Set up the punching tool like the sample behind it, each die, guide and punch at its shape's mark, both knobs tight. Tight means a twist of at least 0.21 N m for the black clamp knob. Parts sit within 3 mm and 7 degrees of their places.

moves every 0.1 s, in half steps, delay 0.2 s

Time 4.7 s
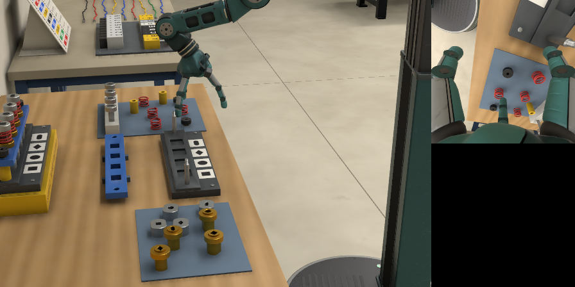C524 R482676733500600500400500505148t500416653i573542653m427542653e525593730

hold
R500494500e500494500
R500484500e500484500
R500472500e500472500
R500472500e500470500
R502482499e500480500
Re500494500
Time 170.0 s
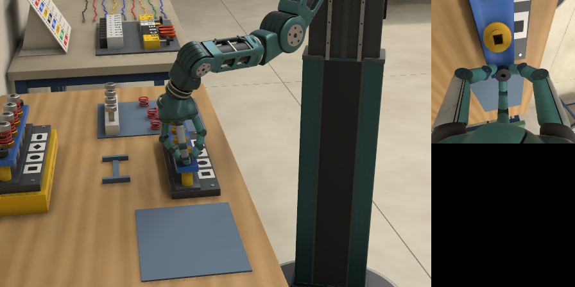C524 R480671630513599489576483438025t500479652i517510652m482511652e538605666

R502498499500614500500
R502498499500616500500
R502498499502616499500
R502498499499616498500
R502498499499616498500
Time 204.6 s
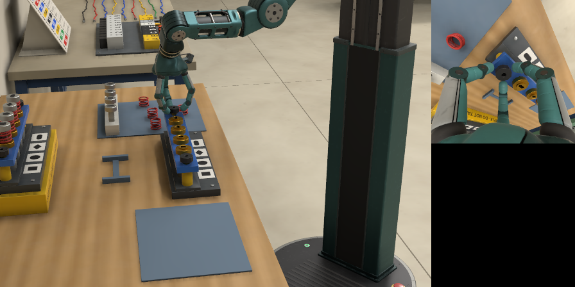C524 R468670710508599491559488420039t500472652i524514652m476514652e536608725

R500502500498388501500
R500502500498404501500
R500500500498424501500
R500500500501456502500
hold
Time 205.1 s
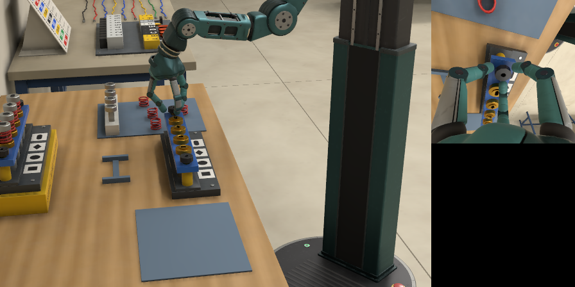C524 R468670709512599499599488494039t500472652i524514652m476514652e541612729

R500500500500498500500
R500500500
hold
Rt500501500i498499500m502499500
Rt500503500i496498500m504498500
hold
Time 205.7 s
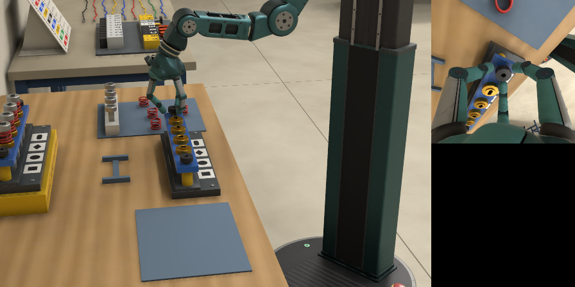C524 R468670709512599502598488513038t500472652i523513652m476514652e541613730

R500500500500504500500t500503500i496498500m504498500
R500500500500514500500t500503500i496498500m504498500
R501500502500550500500t500503501i496498500m499500500
R501500502500588500500t500503501i501500500
R500500500500610500500t500502499i496498498m505497498
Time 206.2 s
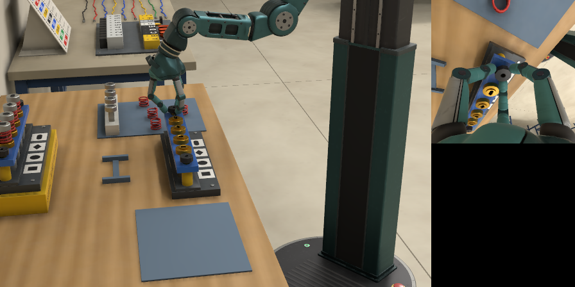C524 R468670710512599500599488498029t500477652i519511653m479512653e541613730

R500502500500616500500t500509496i487493494m514492494
R500500500500616500500t500515492i479488489m521488489
R500498500500616500500t500517492i478487487m523487487
R500498500502616499500
R498498501502616499500
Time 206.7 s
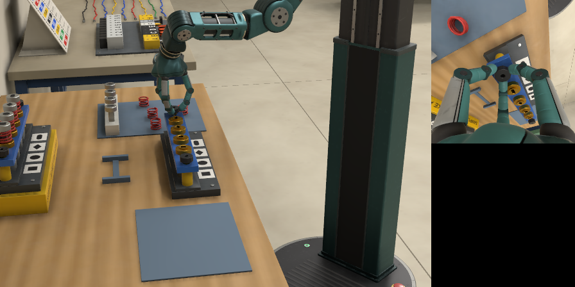C524 R468670710507599490561488422025t500478652i517510652m481511652e537609726

R498498501502616499500
R500498500500616500500
R498498501499616498500
R498498501499616498500
R498498501499616498500
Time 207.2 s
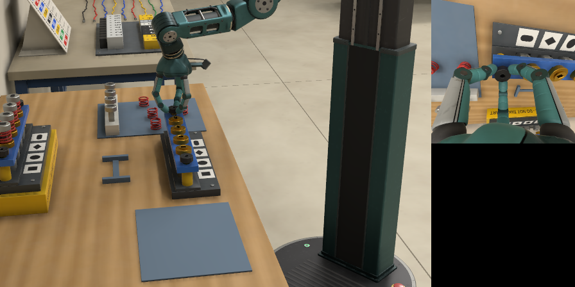C524 R468671709494599489457488411025t500479652i517510652m481511652e524596722

R500498500499616498500
R501498502497616500500
R501498502497616500500
R501498502497616500500
R500498500497618500500
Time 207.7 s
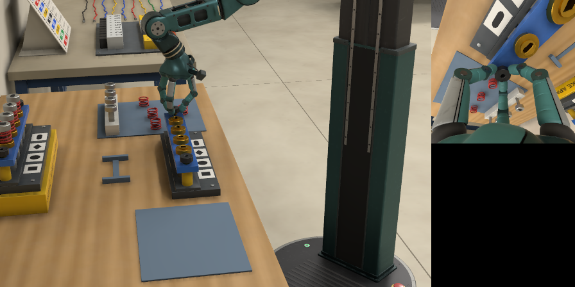C524 R468671709488599499401488489025t500479652i517510652m481511652e518591725

R498498501497618500500
R501498502497616500500
R501498502498616501500
R500498500498616501500
R500498500498618501500
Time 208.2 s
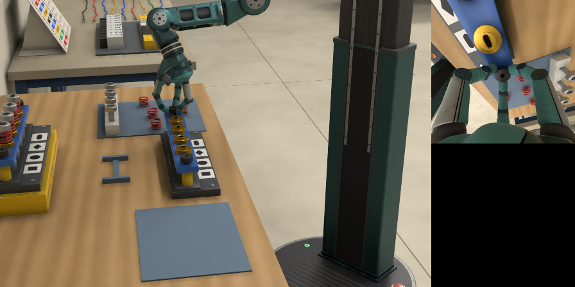C524 R468671709493599510439487578025t500478652i517510652m482511652e525600731

R501498502497616503500t500517492i480488488m522487487
R501498502497616503500
R501498502498616501500
R500498500500618503500
R500498500500614503500
